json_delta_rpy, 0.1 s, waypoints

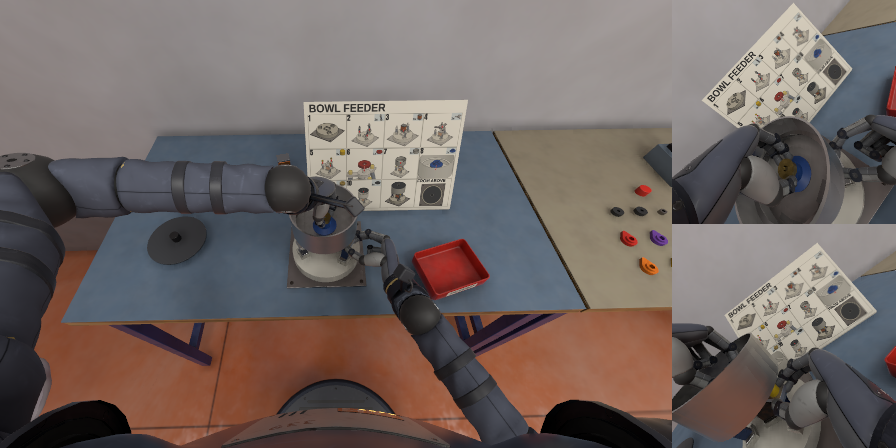R 468 -39 106, 46 83 -31, 88 -48 0, 15, tips 15 31 124, 24 60 125, 6 61 125, -10 43 56, -22 42 50. L 502 26 166, -1 -1 -100, -95 30 0, 20, tips 15 -29 124, 24 -64 125, 5 -65 125, -10 -42 56, -22 -42 50. Base. Head 0 55. Camera 122 0 679, 57 0 -82, 0 -100 0

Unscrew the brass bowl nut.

{"right": {"position": {"x": 0.9, "y": -0.1, "z": -1.4}, "rotation": {"roll": -0.3, "pitch": 0.1, "yaw": 0.3}, "grip": 0.00, "thumb": {"thumb_x": 0.9, "thumb_y": 11.8, "thumb_z": -3.6}, "index": {"index_x": -1.8, "index_y": -4.2, "index_z": -1.4}, "middle": {"middle_x": 0.0, "middle_y": -8.0, "middle_z": -3.8}, "ring": {"ring_x": -0.1, "ring_y": 0.0, "ring_z": 0.1}, "little": {"little_x": 0.3, "little_y": 0.0, "little_z": 0.0}}, "left": {"rotation": {"roll": 0.5, "pitch": -0.2, "yaw": 34.7}, "grip": 0.07, "thumb": {"thumb_x": 1.7, "thumb_y": -19.5, "thumb_z": -6.0}, "index": {"index_x": -2.2, "index_y": 9.9, "index_z": -2.3}, "middle": {"middle_x": 0.0, "middle_y": 10.1, "middle_z": -3.1}, "ring": {"ring_x": -0.2, "ring_y": -0.2, "ring_z": -0.1}, "little": {"little_x": 0.7, "little_y": 0.8, "little_z": 0.6}}, "base": {"forward": 0.1, "left": 0.0, "turn_left": 0.0}, "head": {"pan": 0.0, "tilt": -0.7}}
